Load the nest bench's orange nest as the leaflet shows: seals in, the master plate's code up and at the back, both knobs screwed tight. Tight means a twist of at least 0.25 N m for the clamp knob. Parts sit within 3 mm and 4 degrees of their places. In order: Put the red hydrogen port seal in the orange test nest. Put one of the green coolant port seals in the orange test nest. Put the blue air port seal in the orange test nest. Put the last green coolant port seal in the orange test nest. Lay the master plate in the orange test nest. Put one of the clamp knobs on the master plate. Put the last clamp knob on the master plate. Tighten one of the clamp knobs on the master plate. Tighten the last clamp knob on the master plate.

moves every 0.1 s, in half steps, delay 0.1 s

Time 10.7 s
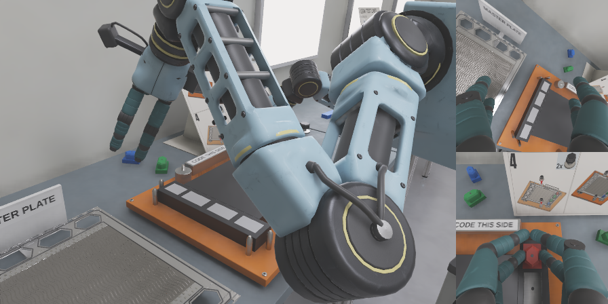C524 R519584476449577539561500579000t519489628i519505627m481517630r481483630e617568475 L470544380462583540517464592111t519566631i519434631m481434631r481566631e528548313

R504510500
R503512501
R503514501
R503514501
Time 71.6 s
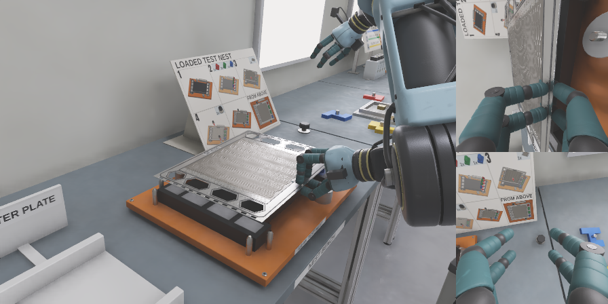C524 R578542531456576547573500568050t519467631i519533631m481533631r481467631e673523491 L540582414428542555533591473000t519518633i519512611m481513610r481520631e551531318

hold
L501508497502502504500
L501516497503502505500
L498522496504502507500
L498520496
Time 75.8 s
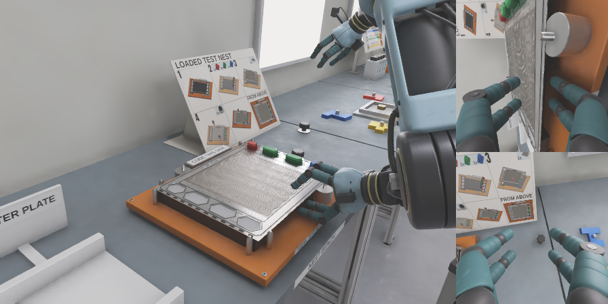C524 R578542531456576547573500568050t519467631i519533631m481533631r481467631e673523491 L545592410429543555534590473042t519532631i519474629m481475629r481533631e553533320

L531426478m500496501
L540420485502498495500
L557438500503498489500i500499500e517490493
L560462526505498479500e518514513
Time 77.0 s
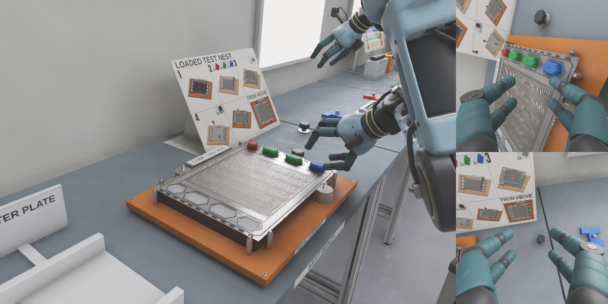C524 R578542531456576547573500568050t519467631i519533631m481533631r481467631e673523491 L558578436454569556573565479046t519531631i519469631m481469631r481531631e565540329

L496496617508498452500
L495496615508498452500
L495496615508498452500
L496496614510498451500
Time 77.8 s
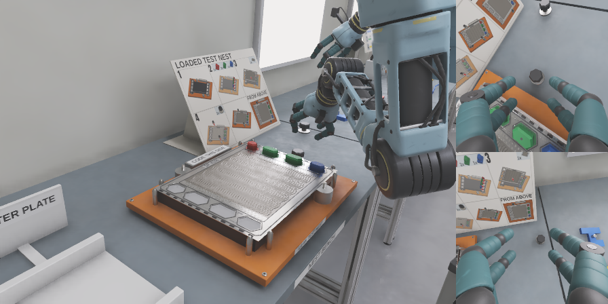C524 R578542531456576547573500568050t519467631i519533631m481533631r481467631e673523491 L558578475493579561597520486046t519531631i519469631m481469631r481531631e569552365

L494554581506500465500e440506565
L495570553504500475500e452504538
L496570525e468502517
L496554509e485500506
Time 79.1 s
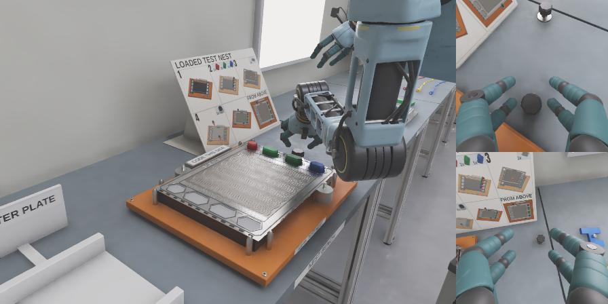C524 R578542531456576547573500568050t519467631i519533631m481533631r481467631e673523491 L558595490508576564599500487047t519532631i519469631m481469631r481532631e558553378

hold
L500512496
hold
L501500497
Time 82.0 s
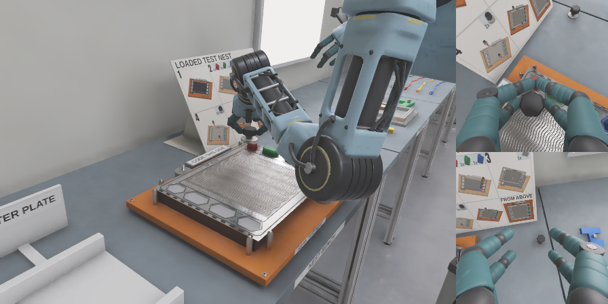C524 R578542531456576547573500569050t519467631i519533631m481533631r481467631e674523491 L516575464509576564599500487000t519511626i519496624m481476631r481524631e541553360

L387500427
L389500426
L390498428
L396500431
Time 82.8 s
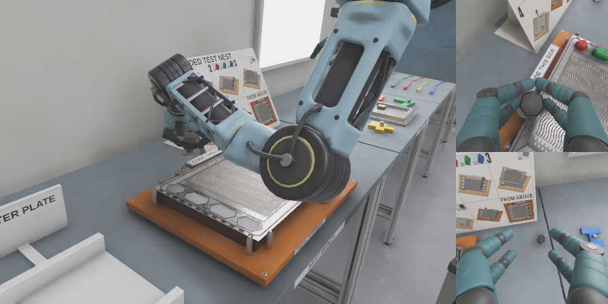C524 R577542531456576547573500569050t519467631i519533631m481533631r481467631e674523491 L481576442509576564599500487000t519511626i519496624m481476631r481524631e527547350

hold
hold
hold
hold
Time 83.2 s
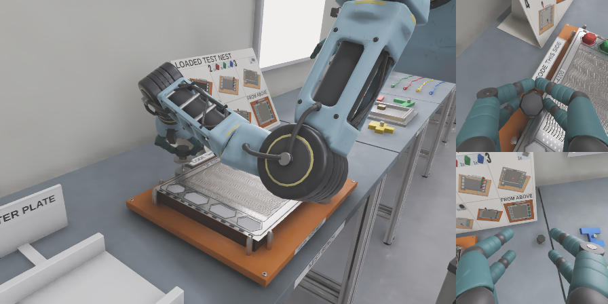C524 R578542531456576547573500568050t519467631i519533631m481533631r481467631e673523491 L478580440508576564599500487000t519511626i519496624m481476631r481524631e527547350

L502500499
L502504499
L503508501
L503512501
L503512501
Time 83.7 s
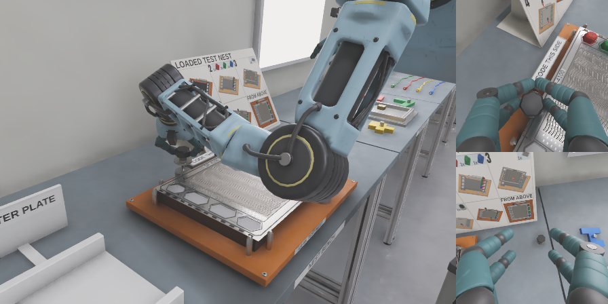C524 R578542531456576547573500568050t519467631i519533631m481533631r481467631e673523491 L479581440508576564599500487000t519511626i519496624m481476631r481524631e527547350

L502514499
L502512499
L501514497
L501512497
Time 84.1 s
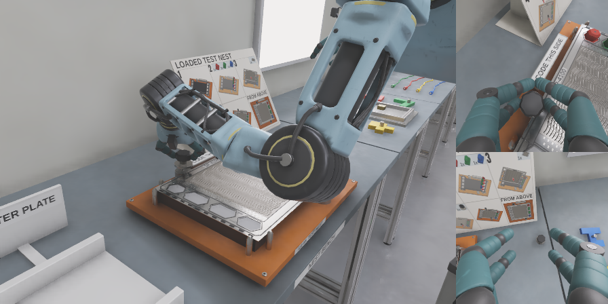C524 R578542531456576547573500568050t519467631i519533631m481533631r481467631e673523491 L479583441508576564599500487000t519511626i519496624m481476631r481524631e528547350

L501512497
L502510499
Lr500477491
hold
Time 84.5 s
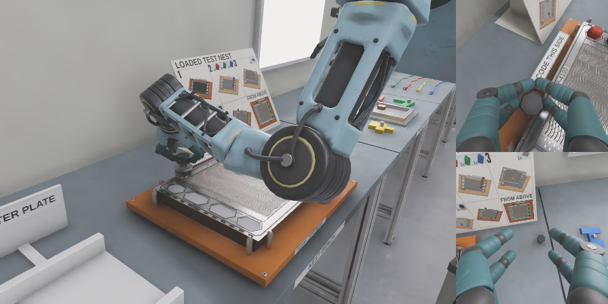C524 R578542531456576547573500568050t519467631i519533631m481533631r481467631e673523491 L479585440508576564599500487000t519511626i519496624m481476631r481524631e528547351

hold
hold
R498524508500502500500t500498500i500502500m500502500r500498500
R494552519
R492584532500504500500
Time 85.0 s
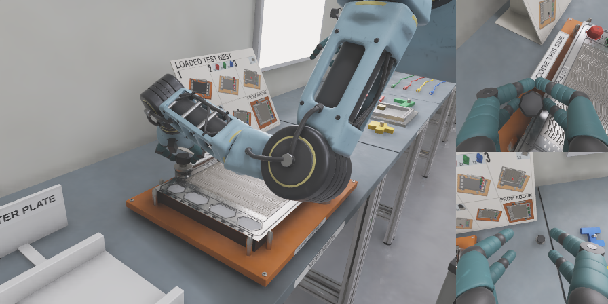C524 R577544532456576547573500568052t519466631i519534631m481534631r481466631e673524491 L479585440508576564599500487000t519511626i519496624m481476631r481524631e528547351

R490604540500506500500
R489616542500508500500
R488622545500508500500e474534482
R488626545502508499500e470532482
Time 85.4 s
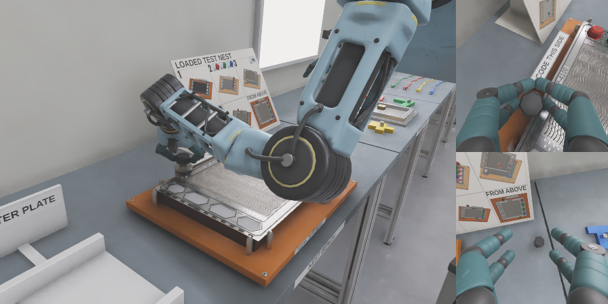C524 R576561538458577548575500566053t519465631i519535631m481535631r481465631e671528488 L479585440508576564599500487000t519511626i519496624m481476631r481524631e528547351

R489626547503506501500e465532485
R490618544503506501500
R492608539501506502500
R494588531500506500500
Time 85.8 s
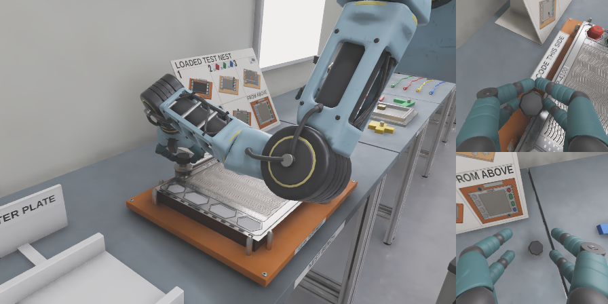C524 R574581547460577550578500563053t519465631i519535631m481535631r481465631e665534486 L479585440508576564599500487000t519511626i519496624m481476631r481524631e528547351

R496568523
R498540513
hold
hold
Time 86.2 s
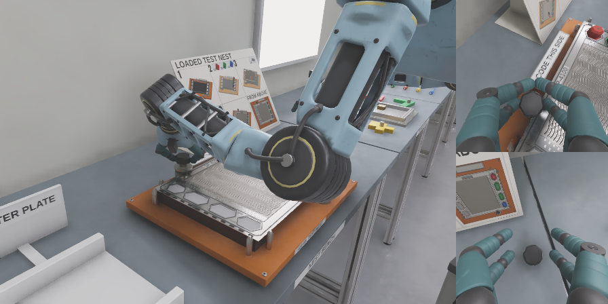C524 R573592551461577551579500561053t519465631i519535631m481535631r481465631e660537484 L479585441508576564599500487000t519511626i519496624m481476631r481524631e528547351

hold
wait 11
R500518500t500501500i500498500m500498500r500502500
R501534502t500505499i500492499m500492499r500508499
R501544502t500502500i500497500m500497500r500503500
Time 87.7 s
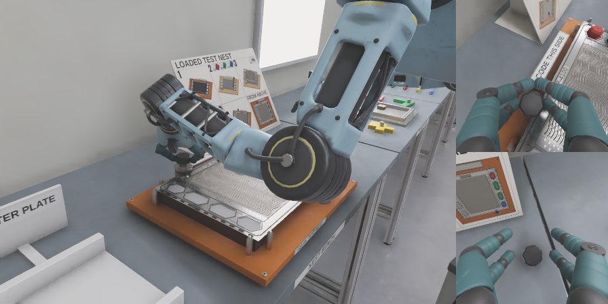C524 R573593551461577551579500561053t519465631i519534631m481534631r481465631e659538484 L479585440508576564599500487000t519511626i519496624m481476631r481524631e528547351

R502540499t500506499i500492498m500492499r500508499
R502526499t500500501i500502500m500502500r500498500
R501514497t500499500
Rm500504501r500496501
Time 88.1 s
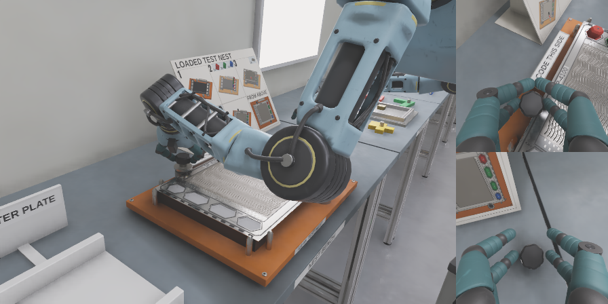C524 R573600551461577551579500561042t519470631i519528630m481528630r481472630e657539483 L479585440508576564599500487000t519511626i519496624m481476631r481524631e528547351

Rt500499500
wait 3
R502498499
hold
R501498502
hold
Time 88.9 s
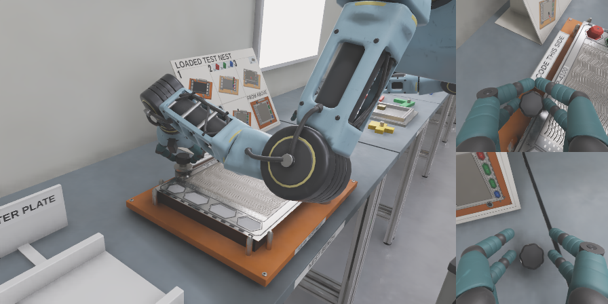C524 R573600551461577551579500561048t519468631i519532631m481532631r481468631e657539482 L479585440508576564599500487000t519511626i519496624m481476631r481524631e528547351

R500498500
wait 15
Rt500504500i500497500m500496500r500504500
R502500499t500512500i500488500m500488500r500512500
Rt500512500m500488500r500512500
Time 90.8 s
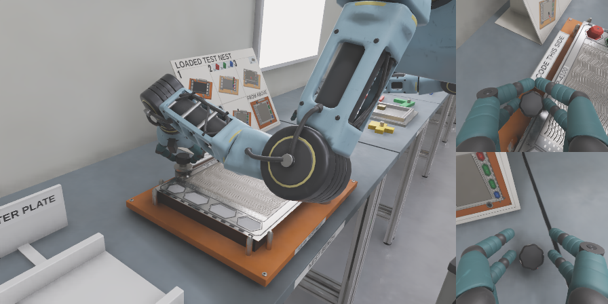C524 R573600551461577551579500561047t519469631i519532631m481532631r481468631e656539483 L479585440508576564599500487000t519511626i519496624m481476631r481524631e528547351

Rt500505500i500495500m500495500r500505500
R501498497t500501499i500496499m500494498r500506498
R501494497t500505497i500489496m500485495r500515495
R501478497500498500500t500512495i500481492m500477491r500524491e510490510
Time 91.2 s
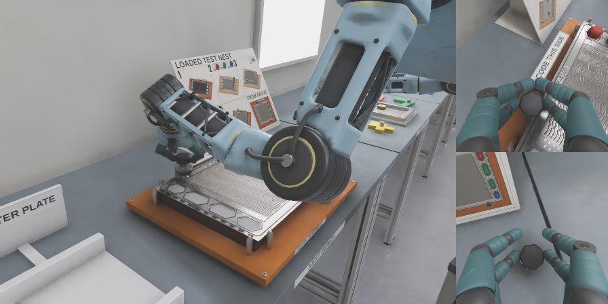C524 R573600551461577551579500561028t519478631i519522631m481525632r481474632e657539483 L479585440508576564599500487000t519511626i519496624m481476631r481524631e528547351

R500456500500494500500i500483493m500476491r500524491
R500426500500484500500m500477491
R501402497500474500500t500502500i500497499
R499390482500464500500
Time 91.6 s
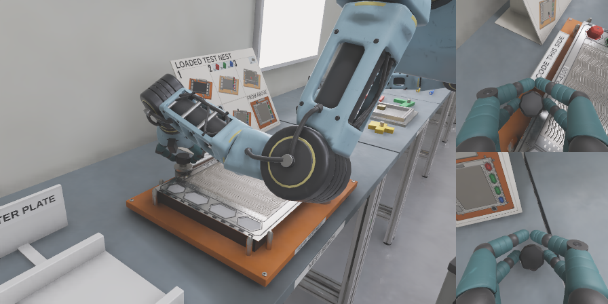C524 R573595551459577550577500563000t519490626i519504624m481524631r481476631e659537485 L479585441508576564599500487000t519511626i519496624m481476631r481524631e528547351

R498394460500456500500
R494420426500454500500e555454518
R489450397500454500500t500499500m500478492r500523492
R486476375498454501500i500501501m500479492r500522492
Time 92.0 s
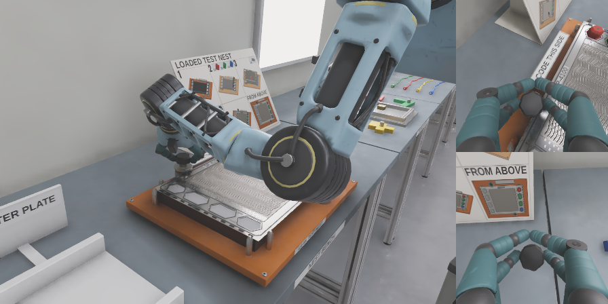C524 R572578546450577540562499579000t519490627i519505624m481524631r481476631e668529489 L479585441508576564599500487000t519511626i519496624m481476631r481524631e528547351

R483490365498456501500r500521492
R483498361498456501500m500478492r500522492
R485500360498458501500t500501499i500499499m500478491r500523491
R485500360498458501500m500477491
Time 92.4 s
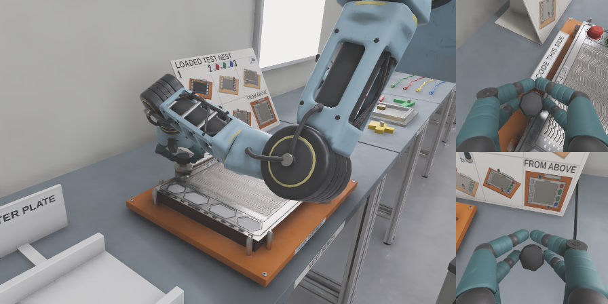C524 R570575525441576527540499591000t519489627i519505625m481524631r481476631e675527488 L479585440508576564599500487000t519511626i519496624m481476631r481524631e528547351

R485500360500458500500
R483500361500458500500
R483500361499458498500e497508495
R483498361497458499500e491510496
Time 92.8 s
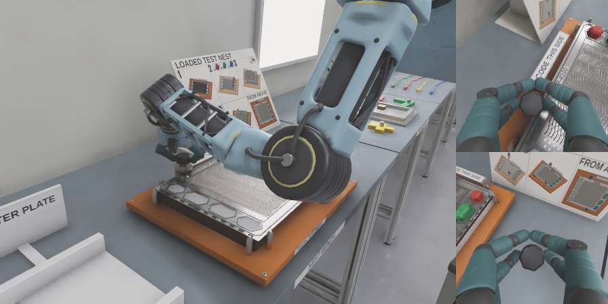C524 R567575502437576513518499598000t519490626i519505624m481524631r481476631e677527485 L479585440508576564599500487000t519511626i519496624m481476631r481524631e528547351

R483498361498456501500e485516494
R482500359498456501500e479524491
R484500358498458501500e474528489
R483498361499458498500
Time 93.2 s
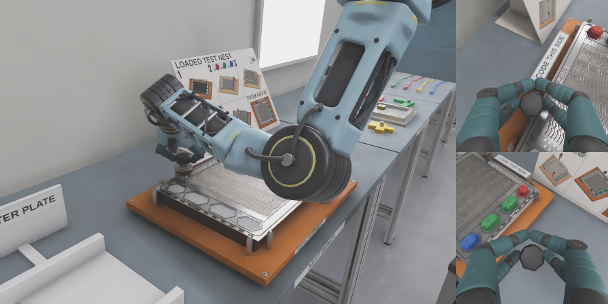C524 R564575479436577497494499600000t519490626i519505624m481524631r481476631e675530484 L479585440508576564599500487000t519511626i519496624m481476631r481524631e528547351

R483498361497458499500
R483498361500458500500
R484498363498458501500
R484498363500458500500
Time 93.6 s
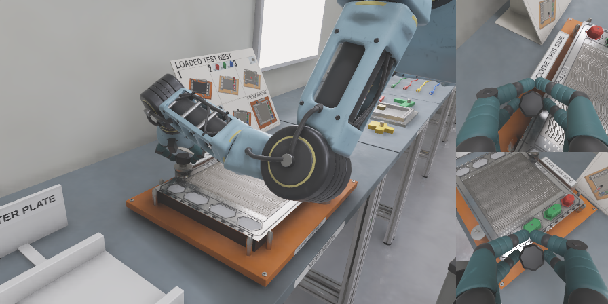C524 R561575455439577482471500596000t519490626i519505624m481524631r481476631e669536482 L479585440508576564599500487000t519511626i519496624m481476631r481524631e528547351

R484498363500458500500
R483500370500460500500
R487504384497464499500
R490516414497474499500
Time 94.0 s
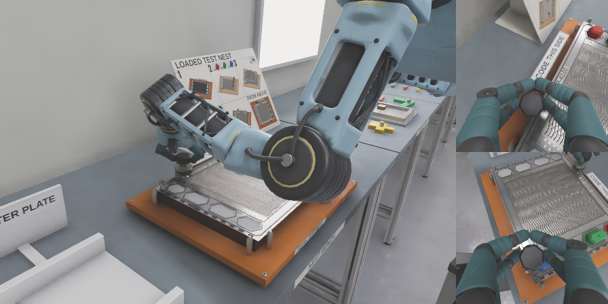C524 R558575433445577468449499586000t519490626i519505624m481524631r481476631e659542477 L479585440508576564599500487000t519511626i519496624m481476631r481524631e528547351

R495526446498484501500
R499524473500492500500
hold
hold
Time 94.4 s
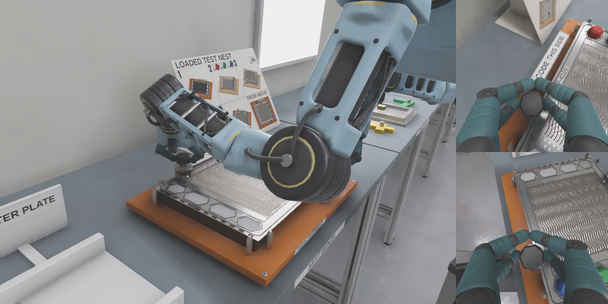C524 R557579421449577461439500580000t519490626i519505624m481524631r481476631e654545474 L479585440508576564599500487000t519511626i519496624m481476631r481524631e528547351

hold
hold
hold
hold
hold
hold
R502500499
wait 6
R502502499
R502508499
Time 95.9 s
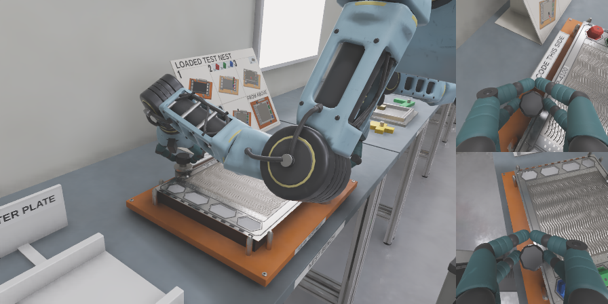C524 R557579421449577461439500579000t519490626i519505624m481524631r481476631e654546473 L479585440508576564599500487000t519511626i519496624m481476631r481524631e528547351

R504512498
R503514496
R503514496498500501500
R501514497
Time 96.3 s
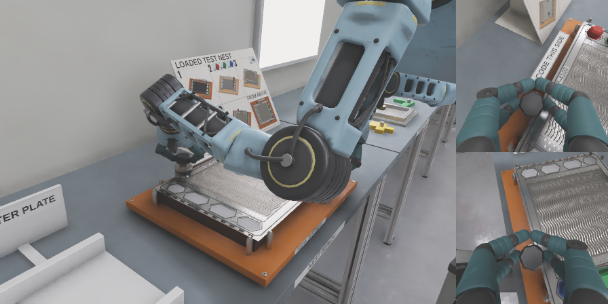C524 R557581420449577461439500579000t519490626i519505624m481524631r481476631e654546473 L479585440508576564599500487000t519511626i519496624m481476631r481524631e528547351

R502514499
R502514499
R502512499
R502512499
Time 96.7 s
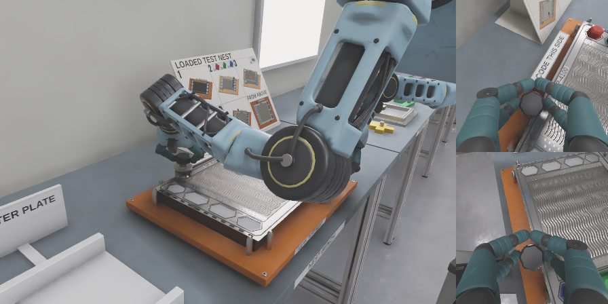C524 R557584420449576460439500579000t519490626i519505624m481524631r481476631e655546473 L479585440508576564599500487000t519511626i519496624m481476631r481524631e528547351

hold
hold
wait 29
Rt500497501i500503501m500480493r500519493 L502502499t500502501i500497502m500520493r500481493
Rt500489504i500514505m500492498r500507498 Lt500511503i500486505m500508497r500492497
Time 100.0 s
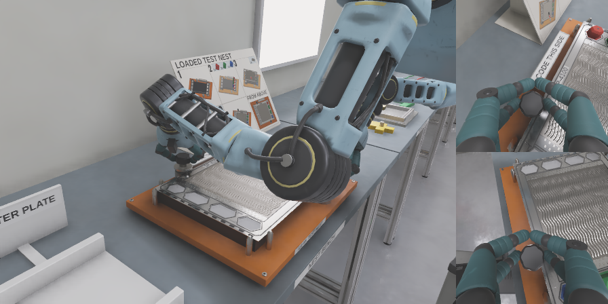C524 R557585420449576460439500579000t519489626i519505624m481524631r481476631e655546472 L479585440508576564599500487000t519511626i519496624m481476631r481524631e528547351

Rt500481505i500525507m500505500r500495500 Lt500519504i500475507m500495500r500505500
R504504500502500499500t500481503i500525505m500509500r500491500 L502502499498500501500t500519503i500475505m500491500r500509500
R504504500507500492500t500488501m500509500r500490500 L503502496489500501500m500490501r500509501
R504500500514500483500r500493500e466504500 L503500496479500503500m500493501
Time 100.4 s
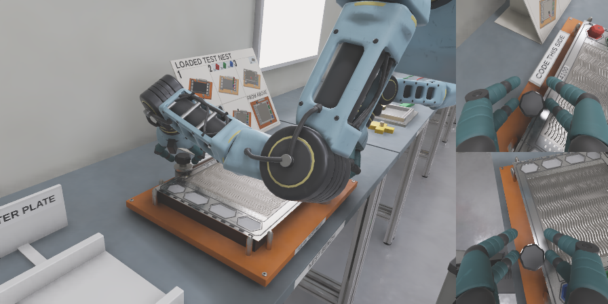C524 R557585420449577461439500579041t519470631i519527631m481530631r481471631e655546472 L478585440508577564599500487040t519530631i519473631m481471631r481529631e528547351

R503500501521500475500m500502500r500497500 L503500496468500504500m500498500r500502500
R504500503524500469500 L501500497462500505500
R504502503526500465500r500501500 L501502497458500507500
R505502502526500465500 L501502497457500505500
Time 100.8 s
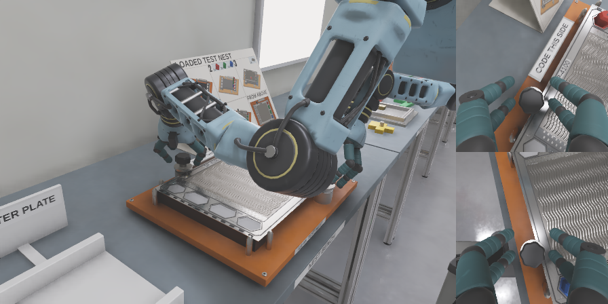C524 R557586421461587470439500579049t519467631i519533631m481533631r481466631e648547472 L479586440506587549599500487048t519533631i519468631m481467631r481533631e524546353

R505502502527500467500 L503500496455500506500
R505500502527500467500 L503500496457500505500
R505500502527500467500 L503500496457500505500
R505500502526500465500 L503502496457500505500
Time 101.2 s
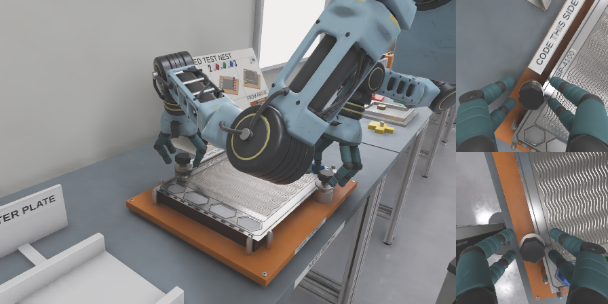C524 R558587422479596484439500579049t519467631i519533631m481533631r481467631e636548469 L478587439503596526599500487049t519533631i519468631m481467631r481533631e517544359

R505502502526500468500 L501500497460500506500
R505500502523494471500 L503500496463494504500
R504500500518458483500 L504500498476460502500
R504500500511418492500e455470527 L504498500487420501500
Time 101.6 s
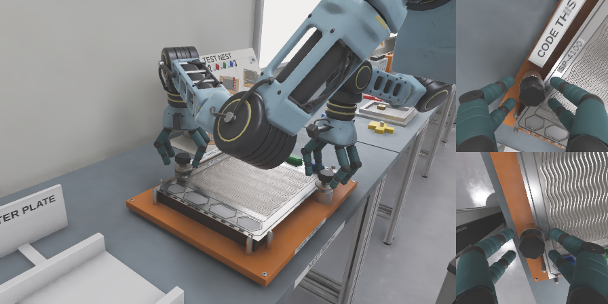C524 R559587422497600498437500578049t519467631i519533631m481533631r481467631e625547465 L478587438501600504599500489049t519533631i519468631m481467631r481533631e513542367

R504500500505386497500 L505498502496390500500
R503500501502372499500 L503498501499376498500
R503500501499368498500 L502500499500374500500
R503498501499368498500 L502500499500372500500
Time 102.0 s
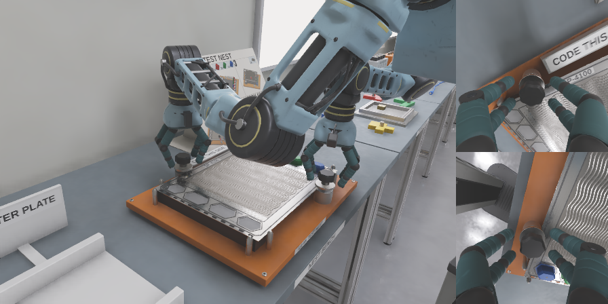C524 R559587422499600501403499526049t519467631i519533631m481533631r481467631e618542470 L478587438501600501588499548049t519533631i519468631m481467631r481533631e517545372

R503498501499370498500 L504500498498372501500
R503498501499370498500 L504498498498372501500
R503500501499368498500 L504498500498374501500
R502500499499368498500 L504498500500380500500e539508538
